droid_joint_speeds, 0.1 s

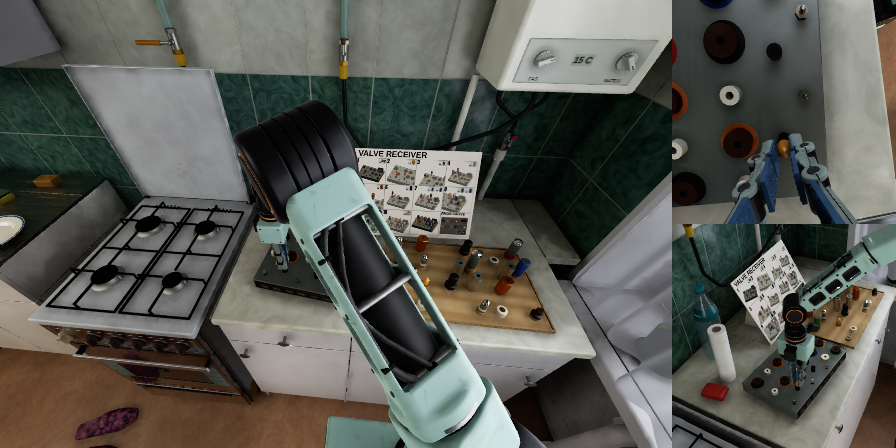R joints -48 45 -16 87 15 50 115, 476 343 95, 0 0 -100, -100 -4 0, 14. Torso joints 431. Base. Camera 2 143 712, 72 7 -69, 10 -100 0

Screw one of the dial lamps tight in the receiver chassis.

[-0.19, 0.01, -0.25, 0.04, 0.20, 0.00, 0.88, 0.94, 0.001, 0.000, 0.000, 0.00]
